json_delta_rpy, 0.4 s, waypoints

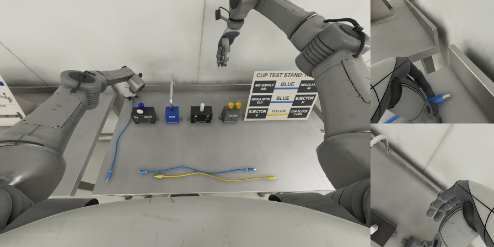R 727 -201 1165, -52 -2 -86, 86 4 -52, 43, tips 14 21 134, 25 80 135, 7 80 135, -11 81 131. L 819 354 855, 36 -9 -93, -3 -100 8, 0, tips 18 -40 121, 20 -63 122, 7 -47 76, -11 -43 67. Base. Camera 131 -2 1506, 56 -1 -83, -2 -100 0

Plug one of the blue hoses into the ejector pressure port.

{"right": {"position": {"x": -1.1, "y": 0.5, "z": 0.9}, "rotation": {"roll": -0.1, "pitch": -0.1, "yaw": 0.0}, "thumb": {"thumb_x": -0.4, "thumb_y": -0.3, "thumb_z": 0.0}, "index": {"index_x": 0.0, "index_y": -0.5, "index_z": 0.1}, "middle": {"middle_x": 0.1, "middle_y": -0.7, "middle_z": 0.1}, "ring": {"ring_x": 0.0, "ring_y": -0.5, "ring_z": 0.3}}, "left": {"position": {"x": -11.3, "y": -0.9, "z": 63.0}, "rotation": {"roll": -0.1, "pitch": 0.2, "yaw": 0.0}, "thumb": {"thumb_x": 4.0, "thumb_y": -30.1, "thumb_z": -15.0}, "index": {"index_x": 5.4, "index_y": 27.9, "index_z": -18.6}, "middle": {"middle_x": 0.0, "middle_y": 0.0, "middle_z": -5.2}, "ring": {"ring_x": 0.0, "ring_y": -1.0, "ring_z": -5.0}}, "base": {"forward": 0.1, "left": -0.1, "turn_left": 0.0}}
